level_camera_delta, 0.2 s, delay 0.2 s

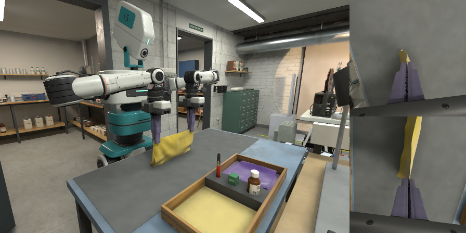R -79 238 666, -1 100 0, 72 1 -70, 2. L 79 239 829, -1 100 1, 72 1 -70, 2. Base. Camera 364, 0 20 98, 100 1 0

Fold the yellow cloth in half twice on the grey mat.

R524510477501500501501 L523511478501500501501 B500500500
